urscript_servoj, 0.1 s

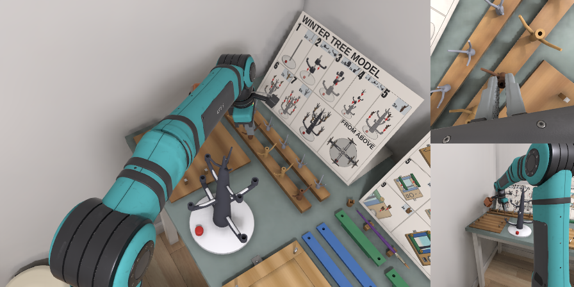R joints 24 11 98 -15 69 -99, 687 -332 56, -4 -24 -97, -98 17 0, 11. Base. Camera 16 -215 925, 58 -1 -81, -2 -100 0
servoj([0.4138, 0.1899, 1.7026, -0.2546, 1.1981, -1.7212])
rq_move(230)
set_base([0.000, 0.000, 0.0000])

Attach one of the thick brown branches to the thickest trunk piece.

servoj([0.4097, 0.1725, 1.6925, -0.2523, 1.2257, -1.7245])
rq_move(255)
